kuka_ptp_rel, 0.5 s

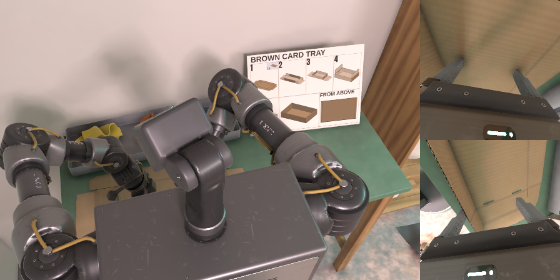R joints 87 -11 -129 124 -75 -36 -37, 357 -66 80, 34 -3 -94, 94 -8 34, 110. L joints 80 19 -124 98 -39 -9 69, 447 98 17, -2 -26 -97, 100 -9 0, 109. Torso joints 873. Base. Camera -244 54 1203, 59 -14 -79, -25 -97 -2

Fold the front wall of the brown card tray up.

R: PTP_REL {A1 -0.10, A2 -0.18, A3 -0.08, A4 0.24, A5 -0.24, A6 -0.12, A7 0.54}
L: GRIP(110.0)
